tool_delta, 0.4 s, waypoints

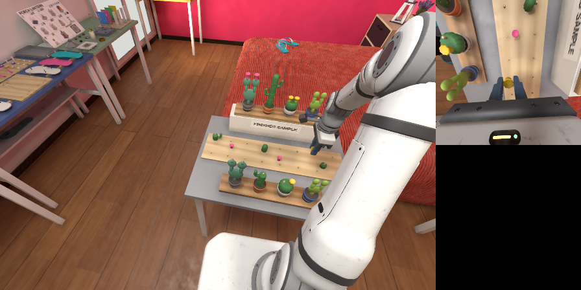R 381 596 472, 1 100 0, 21 0 98, 21. Base. Camera 752, 0 77 64, 100 0 0

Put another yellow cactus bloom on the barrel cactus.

R574451498500501500495 B500500500
